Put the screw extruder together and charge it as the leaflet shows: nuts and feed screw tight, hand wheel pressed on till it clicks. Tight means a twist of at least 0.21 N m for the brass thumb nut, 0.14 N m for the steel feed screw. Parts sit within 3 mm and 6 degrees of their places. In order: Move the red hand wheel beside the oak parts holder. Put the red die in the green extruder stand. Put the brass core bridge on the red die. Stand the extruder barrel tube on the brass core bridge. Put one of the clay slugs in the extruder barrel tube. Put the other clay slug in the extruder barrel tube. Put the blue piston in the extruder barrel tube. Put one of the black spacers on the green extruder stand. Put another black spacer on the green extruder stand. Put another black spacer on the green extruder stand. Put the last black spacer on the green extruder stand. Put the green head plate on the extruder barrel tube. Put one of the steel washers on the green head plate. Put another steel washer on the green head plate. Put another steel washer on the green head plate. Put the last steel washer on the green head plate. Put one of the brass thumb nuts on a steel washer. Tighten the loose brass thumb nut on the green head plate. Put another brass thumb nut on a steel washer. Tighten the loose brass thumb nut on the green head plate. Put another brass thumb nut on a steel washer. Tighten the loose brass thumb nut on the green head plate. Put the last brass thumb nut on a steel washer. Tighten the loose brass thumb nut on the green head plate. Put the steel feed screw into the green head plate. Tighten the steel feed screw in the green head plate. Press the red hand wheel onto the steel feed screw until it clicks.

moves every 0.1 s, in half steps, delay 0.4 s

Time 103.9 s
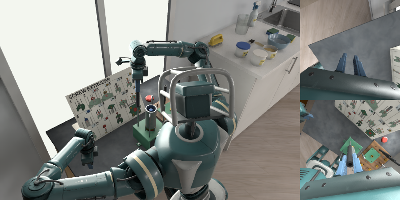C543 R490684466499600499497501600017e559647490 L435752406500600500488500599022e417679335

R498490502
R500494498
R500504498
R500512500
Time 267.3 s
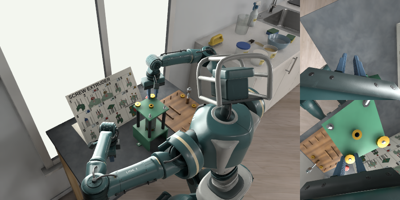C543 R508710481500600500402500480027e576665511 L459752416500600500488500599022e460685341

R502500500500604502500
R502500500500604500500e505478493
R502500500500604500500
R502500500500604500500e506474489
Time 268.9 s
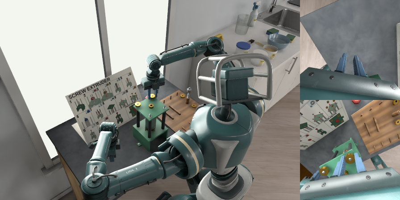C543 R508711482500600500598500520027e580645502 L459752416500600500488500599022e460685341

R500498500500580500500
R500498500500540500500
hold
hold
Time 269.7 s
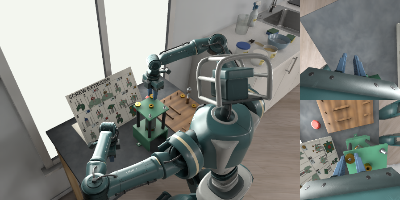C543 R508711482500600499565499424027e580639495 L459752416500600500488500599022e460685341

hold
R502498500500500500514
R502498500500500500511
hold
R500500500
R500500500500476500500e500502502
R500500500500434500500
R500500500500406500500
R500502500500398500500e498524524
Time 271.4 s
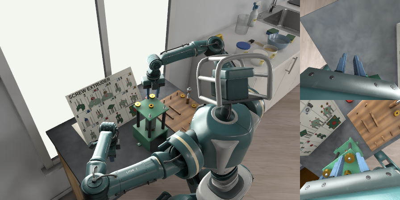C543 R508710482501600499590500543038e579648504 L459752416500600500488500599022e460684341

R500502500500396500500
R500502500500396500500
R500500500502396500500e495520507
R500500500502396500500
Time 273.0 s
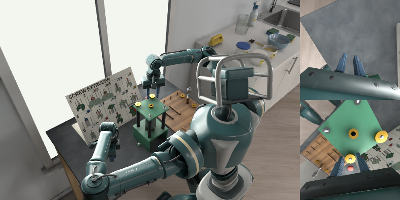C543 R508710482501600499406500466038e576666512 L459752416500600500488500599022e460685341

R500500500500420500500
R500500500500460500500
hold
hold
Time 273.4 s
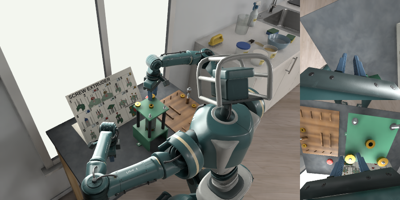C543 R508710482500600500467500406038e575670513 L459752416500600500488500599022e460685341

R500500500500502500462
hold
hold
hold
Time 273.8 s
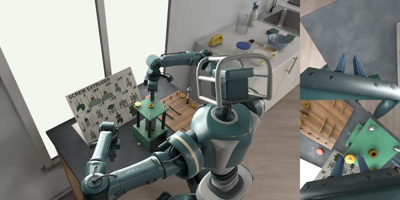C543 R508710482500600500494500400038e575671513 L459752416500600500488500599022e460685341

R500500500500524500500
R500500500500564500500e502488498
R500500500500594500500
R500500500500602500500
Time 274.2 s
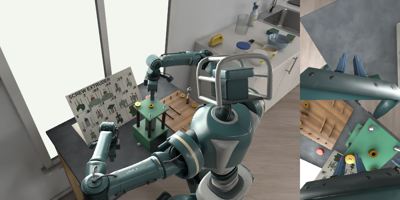C543 R508710482500600500493500400027e575671513 L459752416500600500488500599022e460685341

R500500500500604500500e505482497
R500500502500604500500
R500500502500604500500
R500500502500606500500e507484497
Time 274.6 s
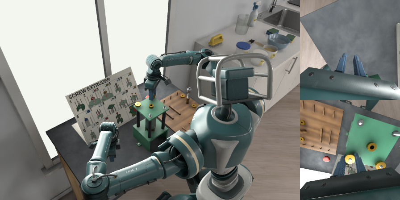C543 R508710481500600500445500416027e575669512 L459752416500600500488500599022e460684341

R502500502500606502500
R502500502500604502500e507478495
R502500502500604500500
R502500502500604500500
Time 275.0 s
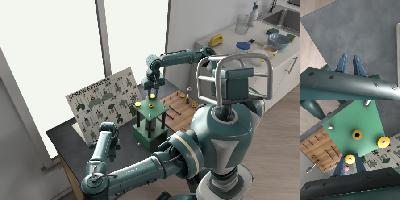C543 R508710481501600500402501480027e576665512 L459752416500600500488500599022e460685341

R502500502500604500500e505480493
R504500503500604500500
R504500503500604500500e505478493
R504500501500604500500
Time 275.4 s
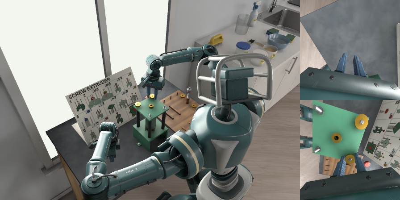C543 R508711481500600499417500555027e577661510 L459752416500600500488500599022e460685341

R504500501500604500500e506474489
R504500501500604500500
R504500501500604500500
R504500501498604500500e504476486
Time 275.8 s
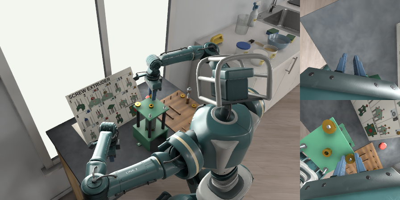C543 R508711481500600500480500598027e578656509 L459752416500600500488500599022e460685341

R504500501498604500500
R504500499500604500500
R502500498500604500500e503472482
R502500498500604500500
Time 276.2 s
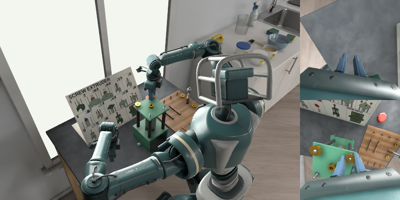C543 R508711482500600500555500583027e579651506 L459752416500600500488500599022e460685341

R502500498500604500500e503472478
R502500498500604500500
R502500498500604502500e504472474
R502500498500602502500
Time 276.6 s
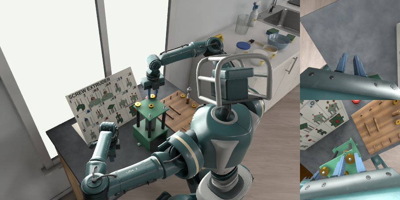C543 R508711482500600500598500520027e579646502 L459752416500600500488500599022e460684341

R500498500500580500500
R500498500500540500500
hold
hold
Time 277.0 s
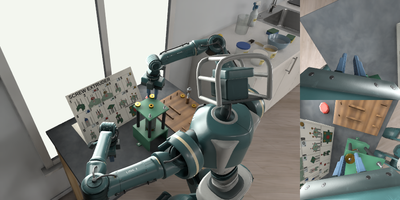C543 R508711482500600500583500445027e580640497 L459752416500600500488500599022e460685341

R500498500500500500514
R500498500500500500511
hold
hold
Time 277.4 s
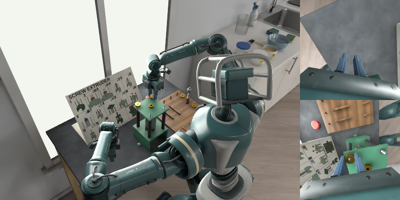C543 R508711482500600500565499424027e580639496 L459752416500600500488500599022e460685341

R500502500500492500500e500496498
R500502500500456500500e501506508
R500500500500416500500
R500500500500400500500
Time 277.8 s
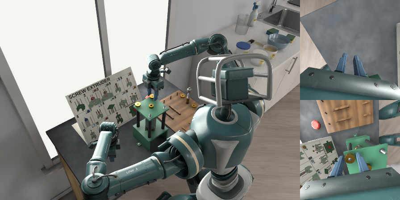C543 R508710482500600500565499424038e580639496 L459752416500600500488500599022e460685341

R500500500500398500500e499524522
R500502500500396500500
R500502498500396498500
R500500500500396498500e495526517
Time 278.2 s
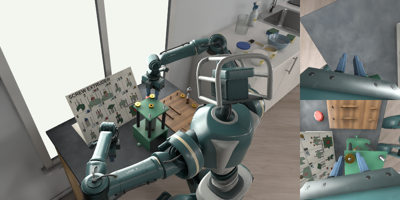C543 R508711482500600499591500458038e580643500 L459752416500600500488500599022e460685341

R500500500500396500500
R500500498500396500500e498522514
R500500500500396500500
R500500500500396500500
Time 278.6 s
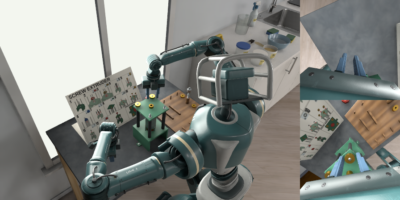C543 R508711481501600499594500534038e579649504 L459752416500600500488500599022e460685341

R500500500500396500500e496520512
R500500500500398500500
R500500500502396500500
R500502500502396500500e495520507
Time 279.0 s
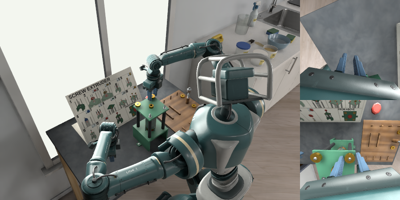C543 R508711482500600499542501591038e579654508 L459752416500600500488500599022e460685341

R500502500500396498500
R500500498500396498500
R500500500500396500500e495516505
R500500500500396500500
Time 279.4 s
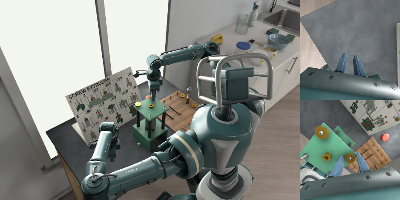C543 R508711482500600500466500594038e578659510 L459752416500600500488500599022e460685341

R500500500500404500500
R498500500500440500500
R498500500500478500500
hold
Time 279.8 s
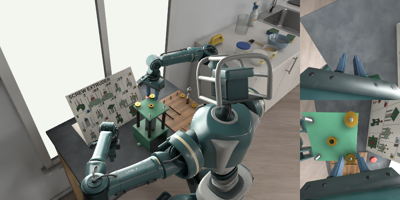C543 R508711482500600499409501542038e577663511 L459752416500600500488500599022e460684341

R502500500500500500462
hold
R500500500
hold
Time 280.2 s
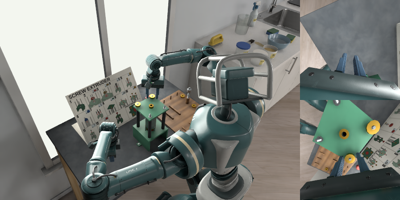C543 R508711482500600499400501507038e576665512 L459752416500600500488500599022e460684341

R500500500500508500500
R500500500500542500500e505486497
R500500500500580500500
R500500500500598500500
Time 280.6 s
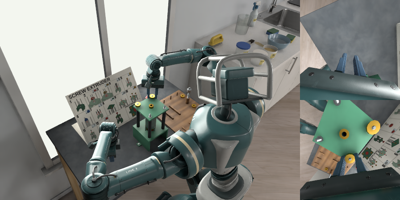C543 R508711482500600499400500506027e576665512 L459752416500600500488500599022e460684341

R500500500500600500500e505480493
R500500500500600500500
R500500500500600500500
R500500500500600500500e506476491
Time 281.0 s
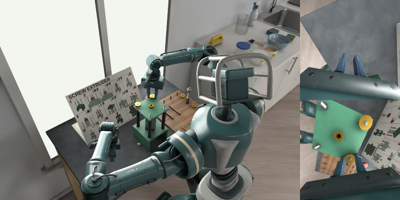C543 R508711482500600499411501546027e577662511 L459752416500600500488500599022e460684341

R500500500500602500500
R500500500500602500500
R500500500500600500500e506478491
R500500500500600500500
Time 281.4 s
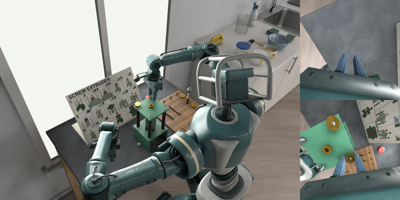C543 R508711482500600499466501594027e578657509 L459752416500600500488500599022e460685341

R500500500500594500500
R500500500500560500500e504484490
hold
R500500500500506500500
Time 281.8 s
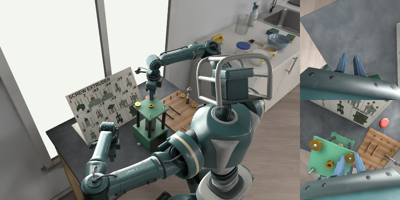C543 R508711481501600499541500591027e579653507 L459752416500600500488500599022e460685341

hold
hold
hold
hold
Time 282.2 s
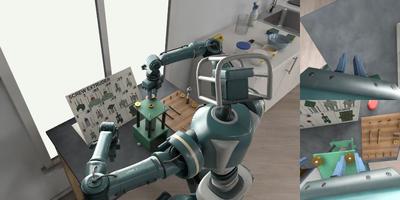C543 R508711481501600499569500572027e579651506 L459752416500600500488500599022e460685341

hold
R500502502
hold
hold
R500502500500526500500
R500502502500548500500
R502502500500538500500
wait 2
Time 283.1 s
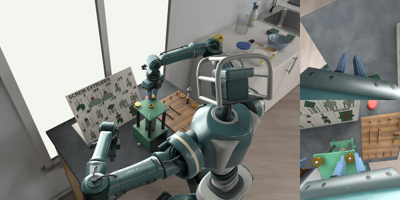C543 R508711481501600499571500570027e579651506 L459752416500600500488500599022e460685341

R502500500500538500500e502486490
R502500500500576500500
R500500502502588500500
R502500502500582500500e502478484
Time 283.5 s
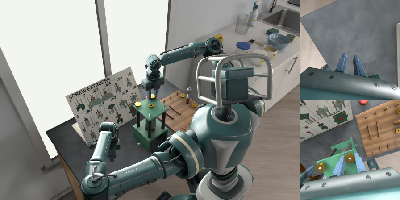C543 R508711481500600499584500554029e579650505 L459752416500600500488500599022e460685341

R502500502500552500500
hold
hold
hold
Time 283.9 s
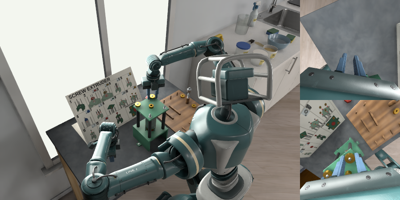C543 R508711481500600500600500505028e580645502 L459752416500600500488500599022e460685341

R502500500500510500500
R502500500500518500500
R502500500500516500500
hold
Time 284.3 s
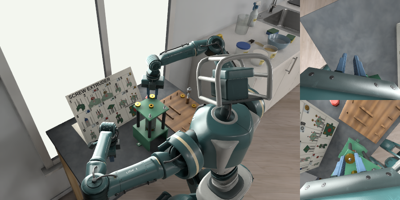C543 R508711482500600500600500490028e580645501 L459752416500600500488500599022e460685341

hold
R502500500500500500514
R502500500500500500510
hold
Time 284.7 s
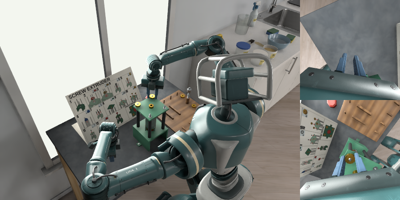C543 R508711482500600499598500482029e580644501 L459752416500600500488500599022e460685341

hold
R498496498
R500476498
R502452500500498500504
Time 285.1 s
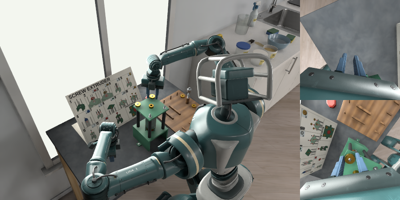C543 R508711482500600499598500482038e580644501 L459752416500600500488500599022e460685341

R513436510500490500500
R529440519500476500500e534482505
R548480532500456500500e549496526
R561526538500438498500
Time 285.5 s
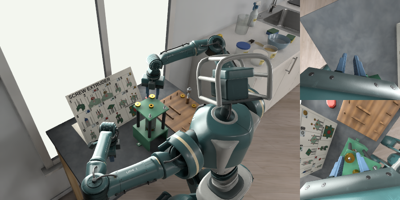C543 R508707482500600500598500482039e581643500 L459752416500600500488500599022e460685341

R561548540500430498500
R555548535500428500500
R550546530500428500500e546534540
R546544530502428498500e542532531
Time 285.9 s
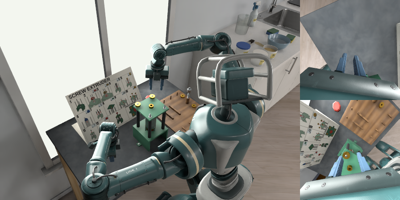C543 R516700487500600500600500507042e591643506 L459752416500600500488500599022e460685341

R542542529502428498500e540536531
R540540527500428498500e540536529
R540540527500428498500e541534525
R540540527500428500500e541536521
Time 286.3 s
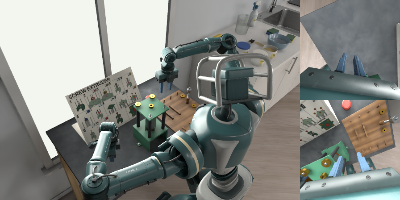C543 R528710494500600500582500557042e601651515 L459752416500600500488500599022e460685341

R539538524500428500500
R539536524502428498500
R539536524502428498500
R539538524500428500500
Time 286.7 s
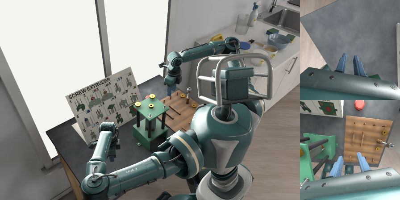C543 R536718499500600500546500589042e608657520 L459752416500600500488500599022e460685341

R538538526500428500500e543528507
R539538524500428498500e542524505
R541538525500428498500e542526503
R540538527502428500500
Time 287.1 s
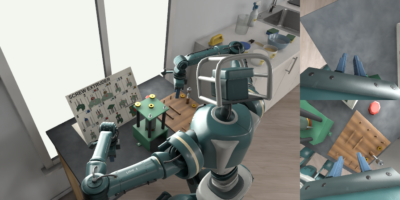C543 R546727505500600500486500599042e620667524 L459752416500600500488500599022e460685341

R540538527502428500500
R542542527500428498500
R544544527500428498500
R546546530500428498500e548520491
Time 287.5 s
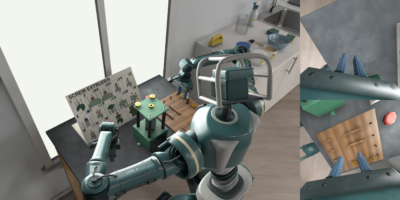C543 R554736511499600500437500578042e629673525 L459752416500600500488500599022e460685341

R550548532500428500500
R552552532502430500500
R552558532502434498500
R546560530502442498500
